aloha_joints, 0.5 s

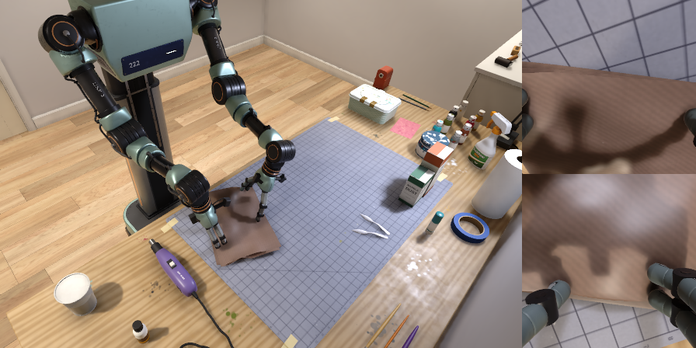R joints 26 -7 71 4 -91 18, 579 -143 25, 10 18 -98, 96 -27 5, 62, tips 0 -40 146, 12 38 147, -12 40 147. L joints 40 -12 44 11 -93 165, 558 39 19, -19 -33 -93, 91 -40 -5, 124, tips 0 70 146, 12 -72 147, -12 -70 147. Torso joints 731. Camera 1114 -515 916, -49 52 -70, 70 71 4
[0.697, -0.217, 0.766, 0.193, -1.618, 2.884, 0.98, 0.000, 0.070, 0.146, 0.012, -0.072, 0.147, -0.012, -0.070, 0.147, 0.460, -0.117, 1.235, 0.071, -1.589, 0.322, 0.49, 0.000, -0.040, 0.146, 0.012, 0.038, 0.147, -0.012, 0.040, 0.147, 0.731]

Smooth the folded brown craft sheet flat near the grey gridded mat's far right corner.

[0.703, -0.216, 0.744, 0.193, -1.606, 2.884, 0.98, 0.000, 0.072, 0.145, 0.012, -0.067, 0.148, -0.012, -0.070, 0.146, 0.229, -0.094, 1.621, 0.296, -1.626, 0.354, 0.48, 0.000, -0.039, 0.145, 0.012, 0.038, 0.147, -0.012, 0.038, 0.147, 0.731]
